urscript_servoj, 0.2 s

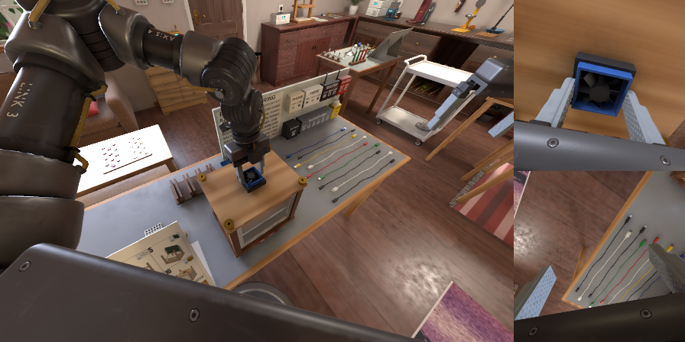R joints 142 33 -132 89 -85 42 132, 520 -361 1232, 0 0 -100, 0 100 0, 110. L joints 115 18 -108 116 -65 22 54, 436 98 1053, -9 -9 -99, 71 -70 -1, 56. Torso joints 762. Base. Head 12 50. Camera 125 16 1453, 63 13 -77, 21 -98 0
servoj([2.4805, 0.5787, -2.2953, 1.5504, -1.4775, 0.7244, 2.2983]) # right
rq_move(0) # right
servoj([2.0109, 0.3209, -1.8786, 2.0230, -1.1370, 0.3871, 0.9444]) # left
rq_move(125) # left
set_torso([0.762])
set_base([0.000, 0.000, 0.0000])
set_head([0.2071, 0.8742])

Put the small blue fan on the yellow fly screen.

rq_move(92) # left
set_base([0.000, 0.000, 0.0003])
